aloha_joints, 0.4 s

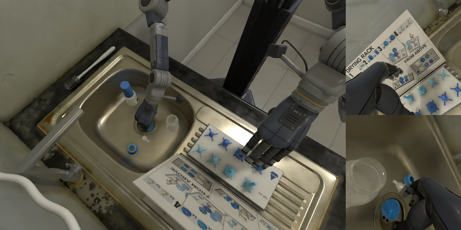R joints 27 53 -95 63 22 -44 36, 607 -122 46, 10 -24 -97, 93 38 0, 38, tips 15 10 125, 15 83 125, 6 44 74, -10 40 66, -21 39 60. L joints 46 63 -47 106 45 -104 27, 515 249 381, 0 0 -100, -100 0 0, 96, tips 15 12 123, 21 -106 124, 4 -106 125, -13 -107 122, -28 -104 102. Torso joints 637. Base. Camera 748 197 835, -28 -30 -91, -66 75 -4
[0.803, 1.106, -0.813, 1.843, 0.778, -1.815, 0.478, 1.00, 0.015, 0.012, 0.123, 0.021, -0.106, 0.124, 0.004, -0.106, 0.125, -0.013, -0.107, 0.122, -0.028, -0.104, 0.102, 0.474, 0.932, -1.655, 1.102, 0.381, -0.772, 0.636, 0.39, 0.015, 0.010, 0.125, 0.015, 0.083, 0.125, 0.006, 0.044, 0.074, -0.010, 0.040, 0.066, -0.021, 0.039, 0.060, 0.637, 0.000, 0.000, 0.000]

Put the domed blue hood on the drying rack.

[0.803, 1.106, -0.813, 1.843, 0.778, -1.815, 0.478, 1.00, 0.015, 0.012, 0.123, 0.021, -0.106, 0.124, 0.004, -0.106, 0.125, -0.013, -0.107, 0.122, -0.028, -0.104, 0.102, 0.472, 0.921, -1.655, 1.088, 0.370, -0.759, 0.639, 0.39, 0.014, 0.011, 0.124, 0.015, 0.083, 0.125, 0.006, 0.044, 0.074, -0.010, 0.041, 0.066, -0.021, 0.040, 0.059, 0.637, 0.000, 0.000, 0.000]
